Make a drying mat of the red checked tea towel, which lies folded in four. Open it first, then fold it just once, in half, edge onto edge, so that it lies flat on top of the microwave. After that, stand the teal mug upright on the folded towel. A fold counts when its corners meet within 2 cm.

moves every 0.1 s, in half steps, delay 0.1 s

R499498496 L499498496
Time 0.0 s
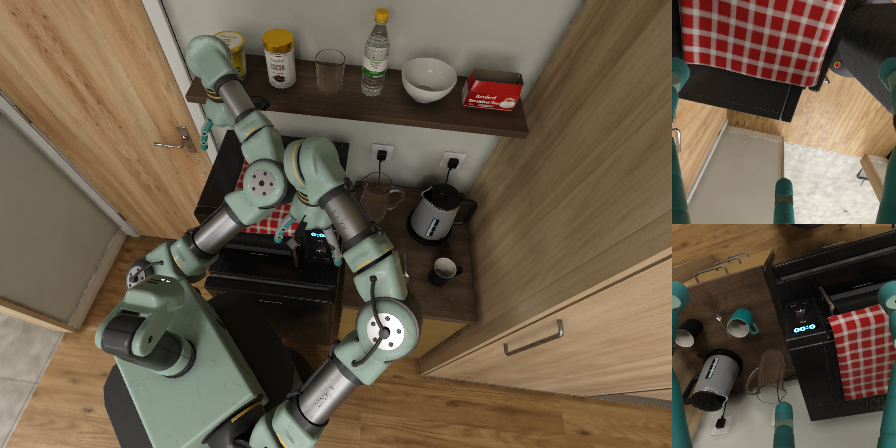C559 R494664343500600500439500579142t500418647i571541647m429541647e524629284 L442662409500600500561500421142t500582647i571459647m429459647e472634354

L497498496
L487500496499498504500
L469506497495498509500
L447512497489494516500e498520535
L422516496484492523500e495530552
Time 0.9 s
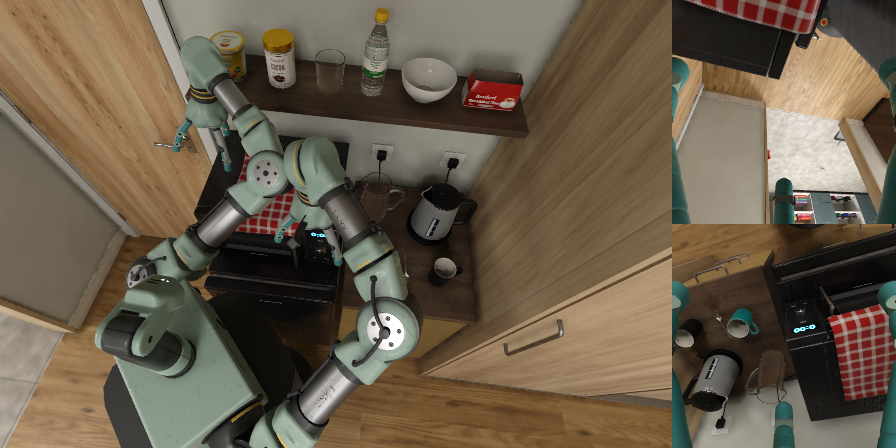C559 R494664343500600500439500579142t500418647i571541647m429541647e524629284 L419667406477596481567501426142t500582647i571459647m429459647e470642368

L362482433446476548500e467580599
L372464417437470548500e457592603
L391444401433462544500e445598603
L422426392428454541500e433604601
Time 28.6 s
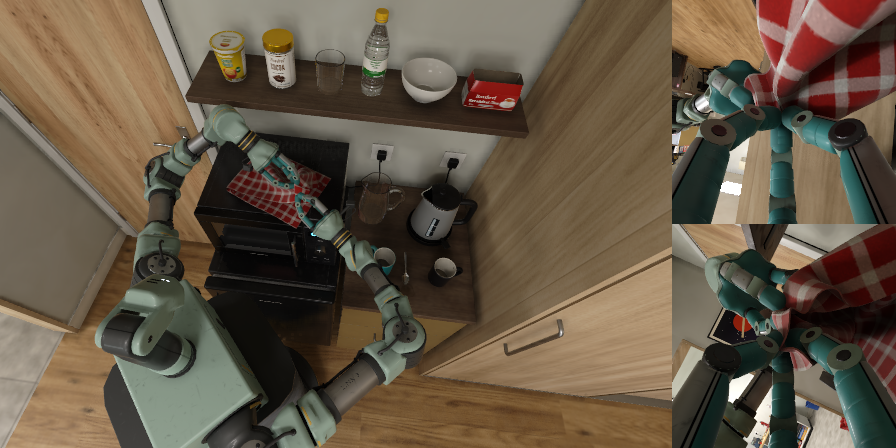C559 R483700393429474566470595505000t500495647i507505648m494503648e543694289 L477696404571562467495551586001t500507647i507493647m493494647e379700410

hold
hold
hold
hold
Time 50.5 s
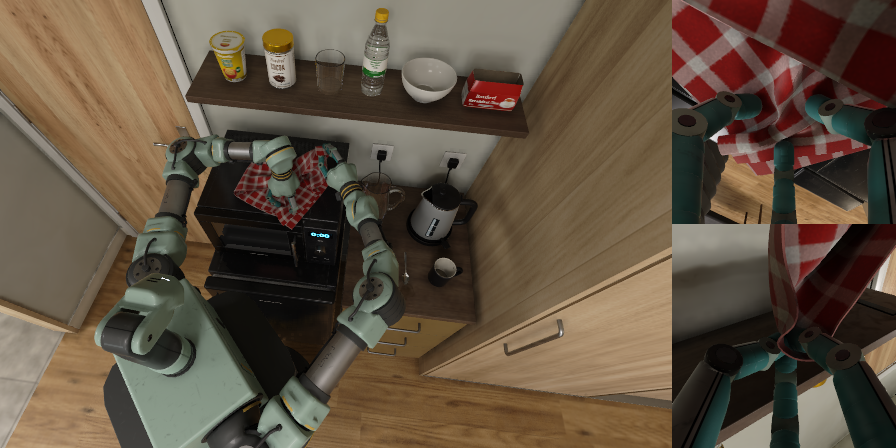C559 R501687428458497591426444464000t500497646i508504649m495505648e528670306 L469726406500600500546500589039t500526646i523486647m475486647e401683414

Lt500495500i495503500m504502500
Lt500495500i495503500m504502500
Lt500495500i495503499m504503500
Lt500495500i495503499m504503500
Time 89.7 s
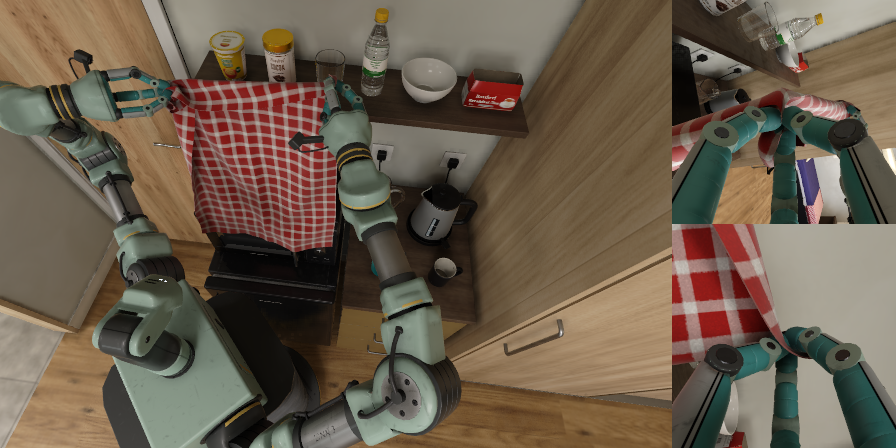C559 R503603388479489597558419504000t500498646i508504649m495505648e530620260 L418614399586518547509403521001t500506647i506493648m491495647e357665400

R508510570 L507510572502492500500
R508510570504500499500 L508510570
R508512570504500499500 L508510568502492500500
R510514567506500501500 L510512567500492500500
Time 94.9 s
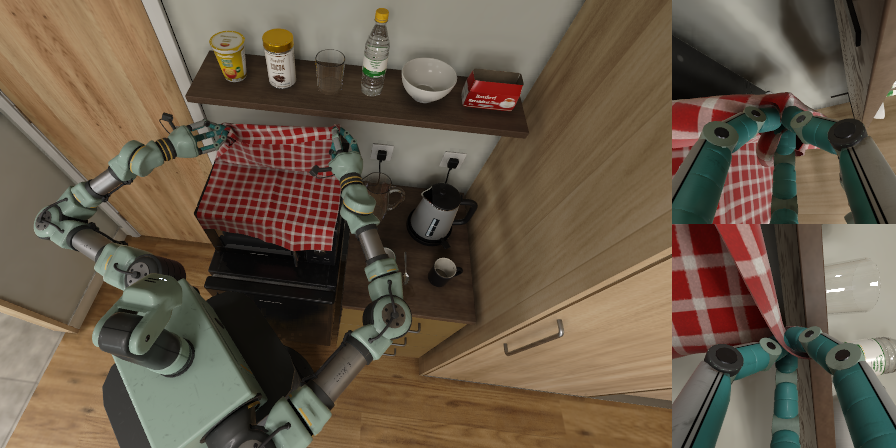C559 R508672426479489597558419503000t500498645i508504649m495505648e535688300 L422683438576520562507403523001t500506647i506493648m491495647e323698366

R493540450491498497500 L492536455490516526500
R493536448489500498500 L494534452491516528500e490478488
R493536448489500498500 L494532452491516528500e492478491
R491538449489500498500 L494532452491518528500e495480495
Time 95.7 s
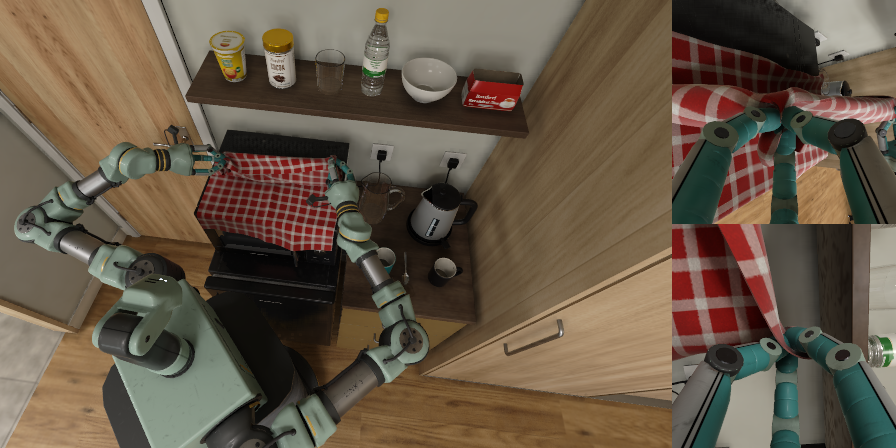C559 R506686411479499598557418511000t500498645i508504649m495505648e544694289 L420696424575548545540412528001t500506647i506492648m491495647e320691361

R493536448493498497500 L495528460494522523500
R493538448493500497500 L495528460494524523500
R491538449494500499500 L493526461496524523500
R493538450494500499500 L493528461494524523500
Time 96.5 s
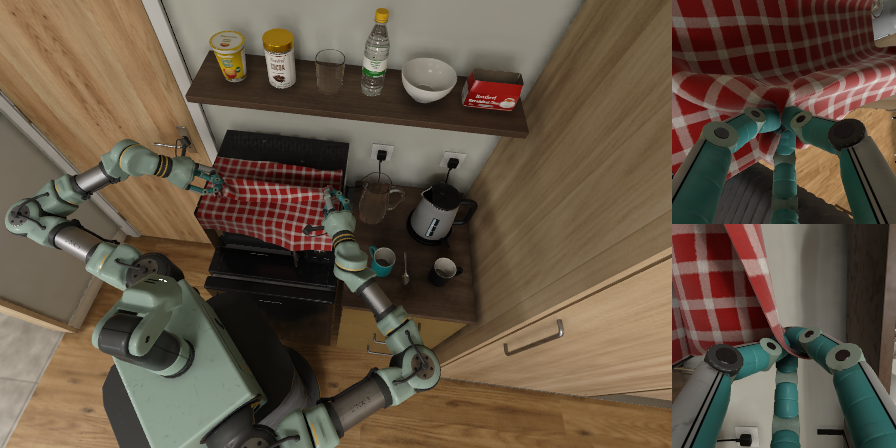C559 R503700394479508597555419518000t500498645i508504649m496505648e550702275 L417708410567572519570430517001t500506647i505492648m490495647e320683362

R497512480 L497508484
L498502490501504504500
R497498494500500500500
hold
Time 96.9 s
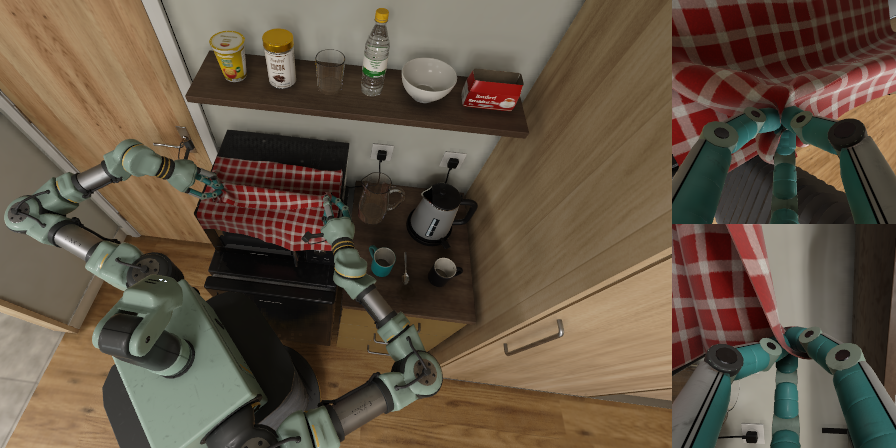C559 R503702392479509597554418520000t500498645i508504649m496505648e551702273 L417710408565574517573433515001t500506647i505492648m490495647e320682363

R499496496
hold
hold
R502498498 L500498498
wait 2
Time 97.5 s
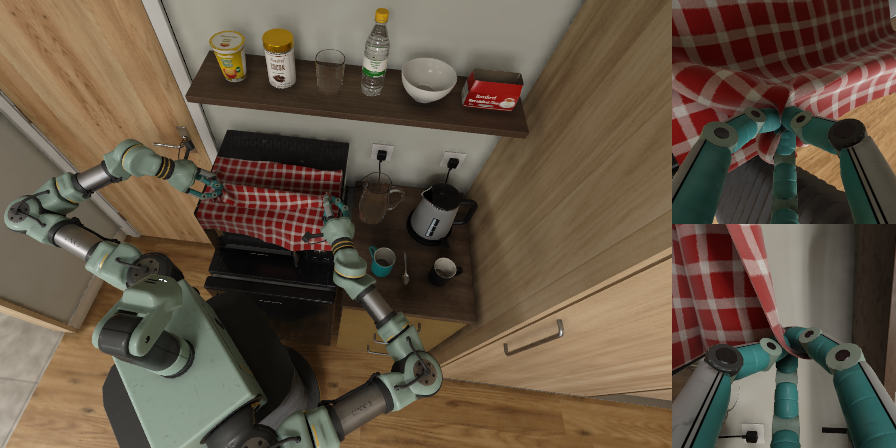C559 R503702392479509597555419519000t500498645i508504649m496505648e551702273 L417710408565574517573433515001t500506647i505492648m490495647e320682363

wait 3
R498500488 L498498490501502504500
R496506476 L497500484499506508500
R493512463498500500500 L495502474500510514500
R494516454 L495502470501512518500e509488517
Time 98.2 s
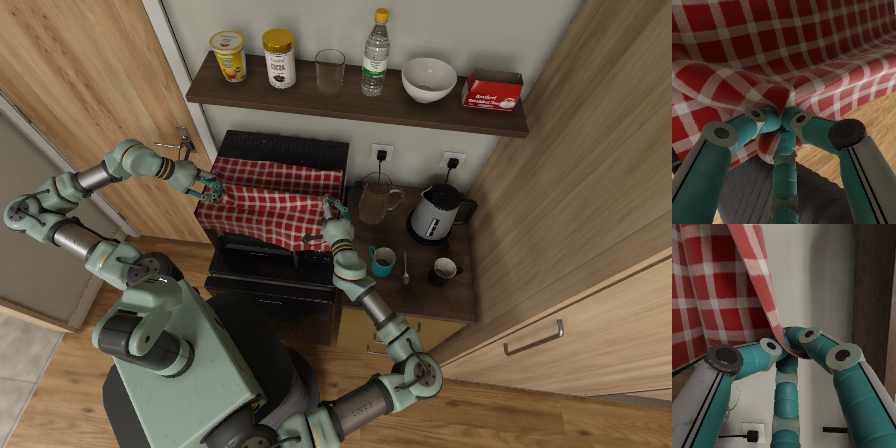C559 R503703390479509597555419520000t500498645i508504649m496505648e551703272 L417710407563576515575435514001t500506647i505492648m490495647e320682363

R493518450496500499500 L494504467502514520500
R491520449 L494504467500514522500
R491522451 L492506469500514522500
R491524451498500500500e507516468 L493508471500514522500
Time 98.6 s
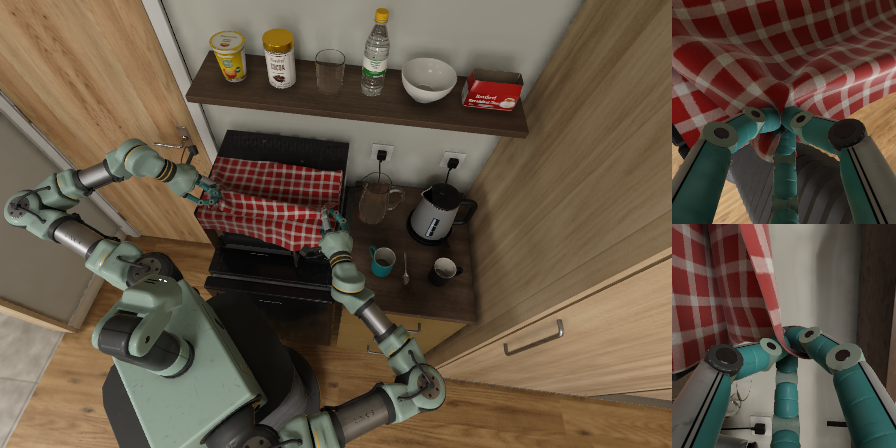C559 R501707382479511597554419521000t500498645i508504649m496505648e553706267 L416712402555583511583444507001t500506647i505492648m490496647e321679365

R494526452498500500500e506516466 L495512472498512523500
R492528455e505518469 L496514476498510523500
R494530456498500498500e501526469 L497518480498508523500
R493532461498500498500e499530470 L497518484498508521500
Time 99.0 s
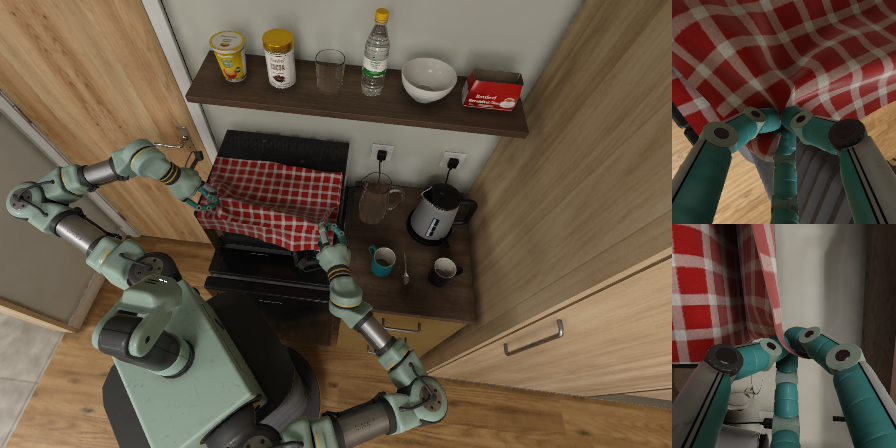C559 R500712375479512597554419522000t500498645i508504649m496505648e554709261 L414714398544590507590456502001t500506647i505492648m490496647e324676369

R494528467e499524474 L498516488497508519500
R495520474498500500500 L498512490499506514500
R497510482
hold
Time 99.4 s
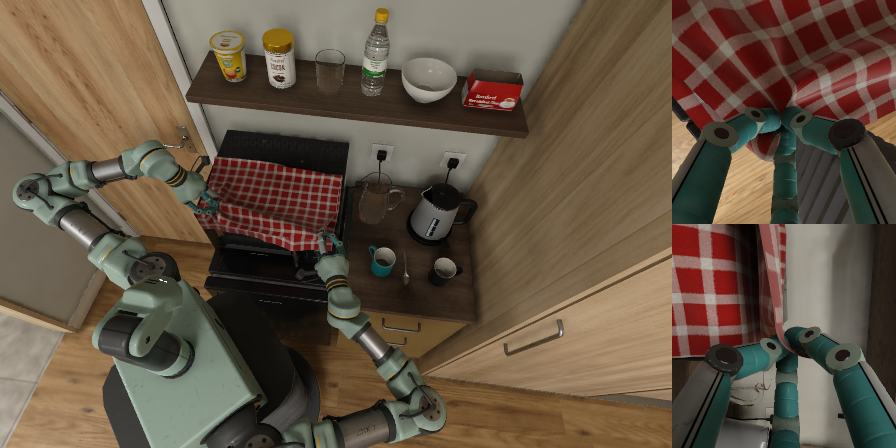C559 R499717370479514597554419523000t500498645i508504649m496505648e553714256 L414718397535594504594465498001t500506647i505492648m490496647e327674373

hold
hold
hold
R501508494501500508500 L499500496500500502500
R502520489501502518500 L499504494499500506500
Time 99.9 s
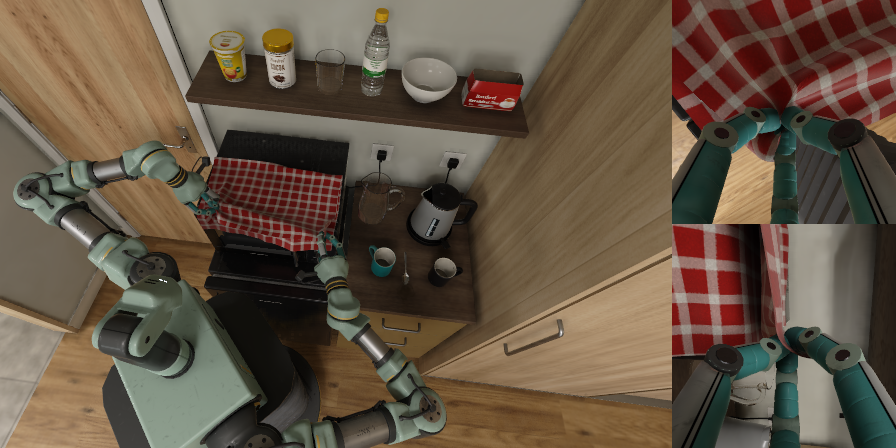C559 R499717369479514597554419523000t500498645i508504649m496505648e553714256 L414718396534594504594466498001t500506647i505492648m490496647e327674374

R501534486501504530500 L499510492499500508500
R501540486500504536500 L497512492500500510500
R500548488501504542500 L497512492500500510500
R501548492502504544500 L497512494498500513500
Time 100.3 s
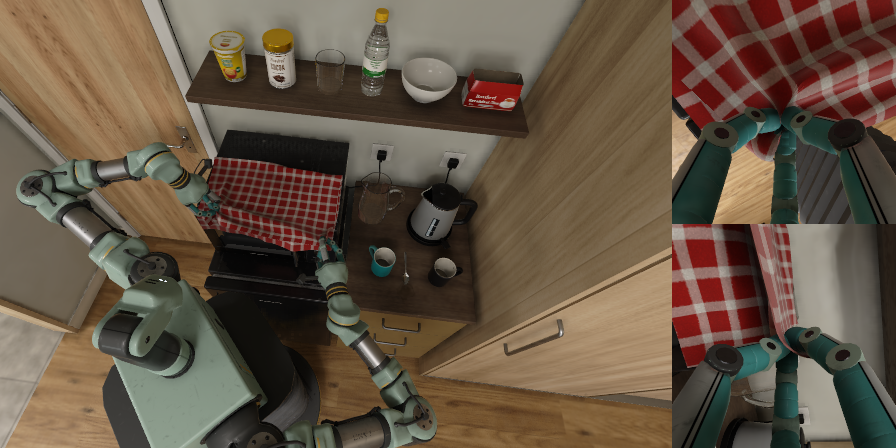C559 R499723367479510597567430522000t500498645i508504649m495505648e550723252 L413720396530595504595470498001t500506647i505492648m490496647e328673375

R499542494503502538500 L499510494
R502530498503502530500 L499506496499500508500
R502516498
L497498496
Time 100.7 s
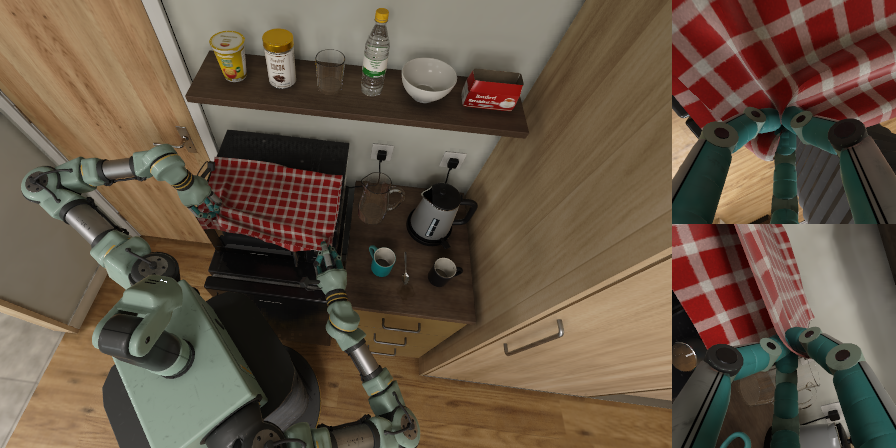C559 R499730367478504598581446520000t500498645i508504649m495505648e543737247 L413722396525597503597475498001t500506647i505492648m490496647e330673378

R499498496500500502500
hold
hold
hold
hold
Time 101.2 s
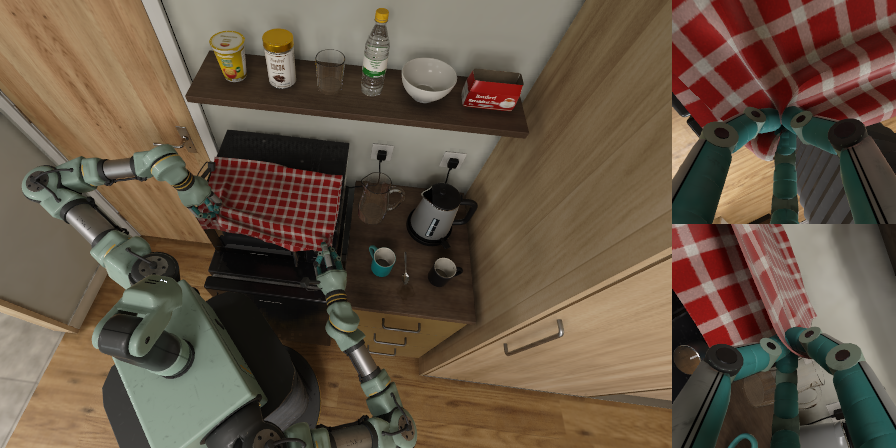C559 R499731367478504598582447520000t500498645i508504649m496505648e542739247 L413722396524597503597476498001t500506647i505492648m490496647e331673378

Rt500524481i462478463m535477464 Lt500473479i467524466m535519468
Rt500502494i484491484m513490485 Lt500495492i488512486m515507487
Rt500474501i513508496m483507497 Lt500521499i517495498m487491499
Rt500470502i524516498m472514499 Lt500530500i527487499m477484500
Rt500469503i527519500m469518501 Lt500532501i530484501m473482502
Rt500482501i518511501m481511501 Lt500516500i518490501m484490501
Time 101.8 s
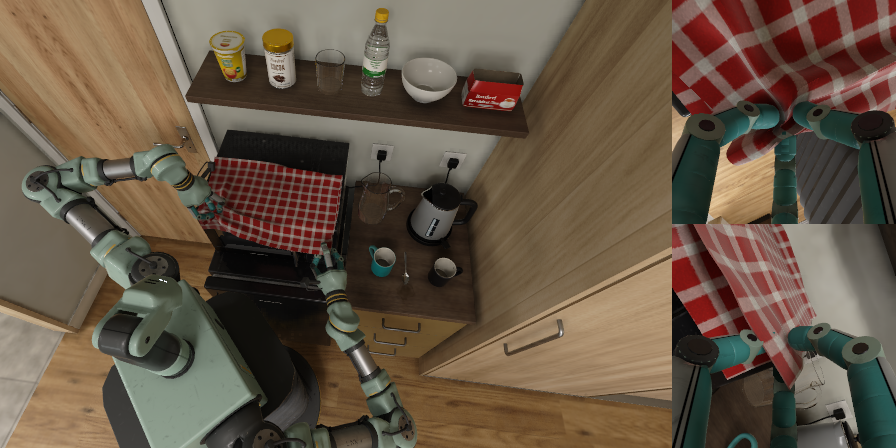C559 R500731367479504598582447520023t500478646i517509645m484509645e542739247 L413722396524597503597476498026t500524646i516490645m482490645e331673378

Rt500493500i506504500m494504500 Lt500504500i506497500
Lm500500501
Ri499499500 Lm501500500
Lt500499500
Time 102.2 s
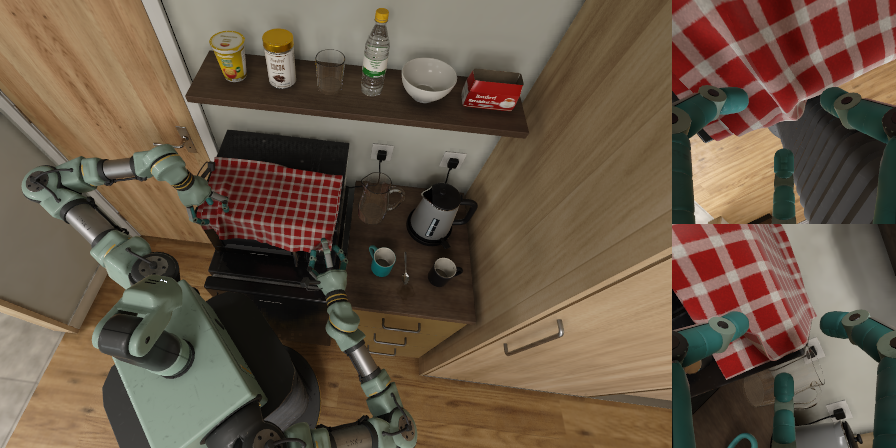C559 R499731367479503598582447520061t500462647i533520646m466520646e542739247 L413722396524597503597476498062t500539646i534481646m466481646e331672378

hold
hold
hold
hold
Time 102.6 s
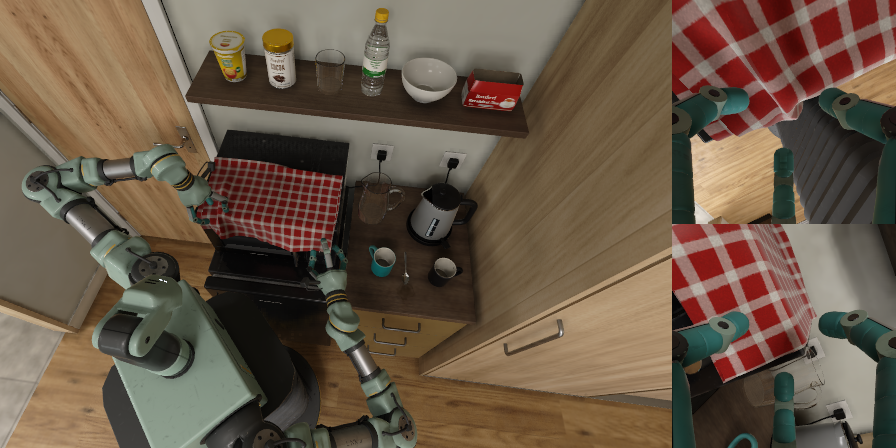C559 R499731367478503598582447520061t500462647i533519646m467519646e542739247 L413722396524597503597476498060t500538646i533481646m467481646e331672378

hold
hold
hold
hold
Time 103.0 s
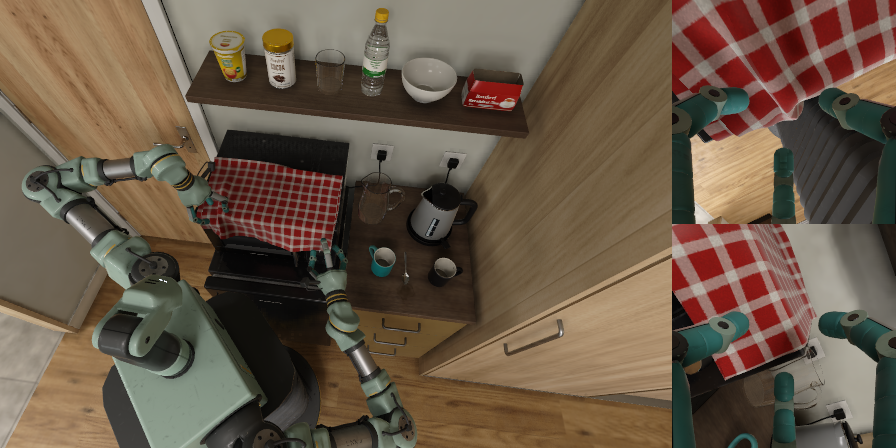C559 R499731367478503598582447520061t500462647i533519646m467519646e542739247 L413722396524597503597476498060t500538646i533481646m467481646e331673378

R502496489 L499494496
R504496479 L497486496
R508496464 L495474495
R510496452 L491464495
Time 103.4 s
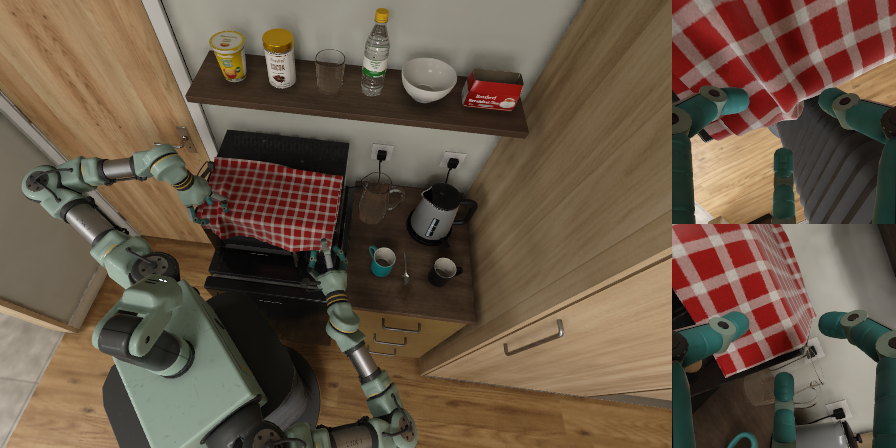C559 R500731366478503598582447520060t500462647i533519646m467519646e542738246 L413722396524597503597476498060t500538646i533481646m467481646e331672378

R511490445500500498500 L491458497
R509478446497500496500 L492452503500498498500
R507462458494500491500e535446480 L497452509499496496500
R504450475492500487500e547424502 L500454514501492494500
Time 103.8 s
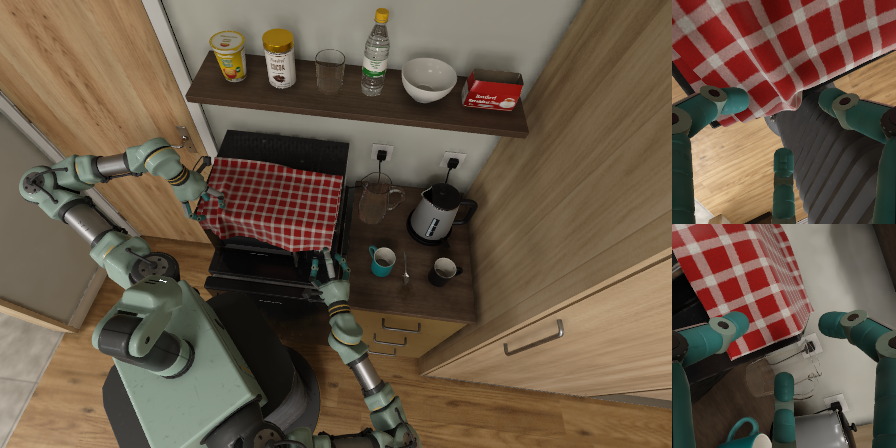C559 R501729358479504598582446520060t500462647i533519646m467519646e544737238 L412715396524597503597476499060t500538646i533481646m467481646e330671377

R500440490489498482500e551408523 L503460520501492494500
R498438498489498482500e547404534 L506464521503490491500
R498442498489498482500e538410532 L505468519501492492500
R498454498491498485500e529426525 L504474513501492494500
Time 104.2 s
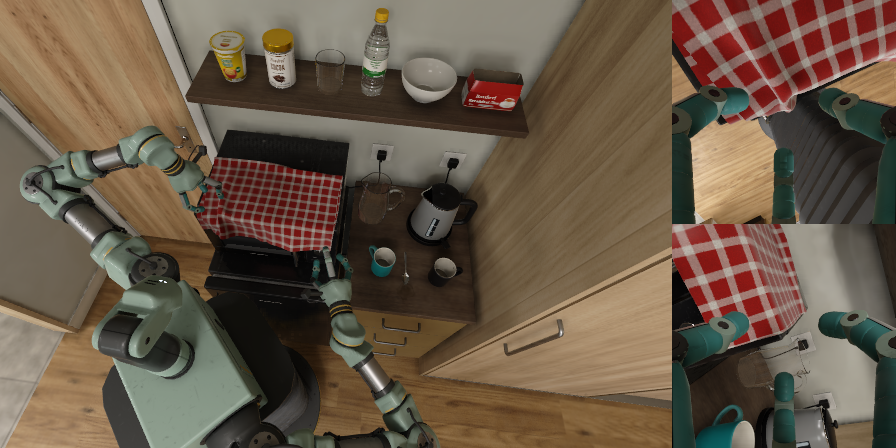C559 R502721355479512597577441524060t500462647i533519646m467519646e552723239 L412708399528596505596472503060t500538646i533481646m467481646e331671378

R497468496e517450517 L503480506
R497482496497500496500e508474511 L502488500
Re503490506
hold
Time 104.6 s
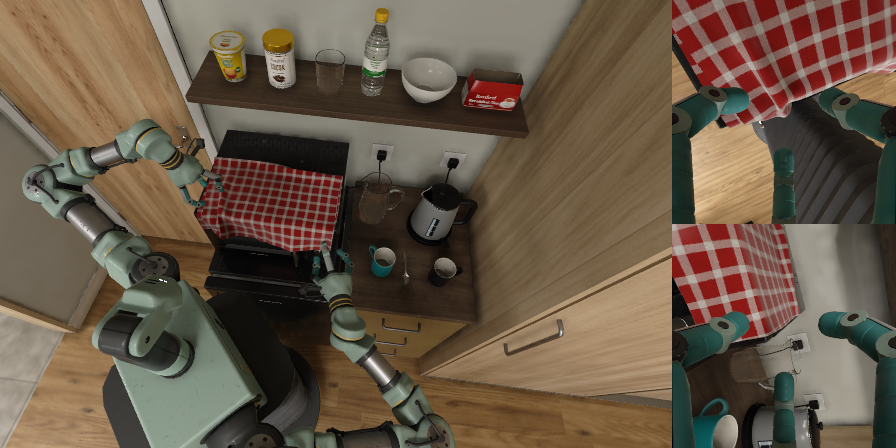C559 R502715356479517596573437527060t500462647i533519646m467519646e555713243 L413705401530595506595470506060t500538646i533481646m467481646e331671379

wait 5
R500496498
hold
hold
R497496507498502500500t500491500i508504500m493504500 L505498505507506503500t500509500i508496500m492496500
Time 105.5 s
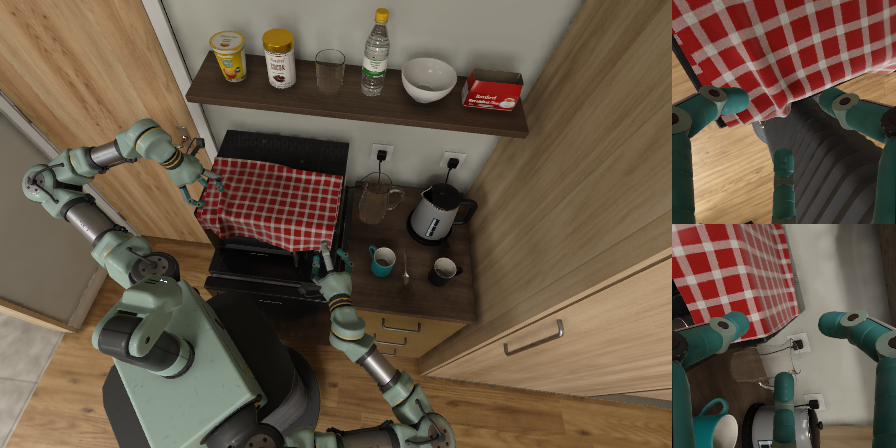C559 R501715356479517596573437527060t500462647i533519646m467519646e555713243 L413705401530595506595470506060t500538646i533481646m467481646e331671379

R495496519496502501500t500483500i515509500m485508500 L511500514515512505500t500517500i515491500m484491500
R492494534492504503500t500482500i516509500m484509500 L521500527524520508500t500524500i521488500m479488500
R492494544491506504500 L526502534528524511500t500524500i523486500m477487500e536508542
R488494549491506504500 L529502538531528513500t500523500i521488500m479488500
